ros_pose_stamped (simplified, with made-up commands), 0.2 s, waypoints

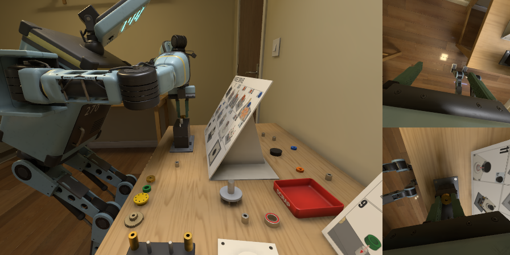R 485 -4 114, -1 0 -100, 100 8 -1, 23. L 448 363 248, 0 0 -100, 0 -100 0, 110. Base. Camera 570 -757 297, -6 95 -30, 100 5 -5
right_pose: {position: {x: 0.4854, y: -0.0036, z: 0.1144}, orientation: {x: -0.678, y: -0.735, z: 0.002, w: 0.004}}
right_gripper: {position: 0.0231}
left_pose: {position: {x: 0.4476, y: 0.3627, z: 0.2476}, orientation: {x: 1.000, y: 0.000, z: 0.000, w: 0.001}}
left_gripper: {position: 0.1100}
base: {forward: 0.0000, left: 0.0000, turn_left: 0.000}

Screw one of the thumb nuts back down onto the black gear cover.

right_pose: {position: {x: 0.4851, y: -0.0035, z: 0.1151}, orientation: {x: -0.876, y: -0.483, z: 0.000, w: 0.004}}
right_gripper: {position: 0.0187}
base: {forward: 0.0000, left: 0.0000, turn_left: -0.001}
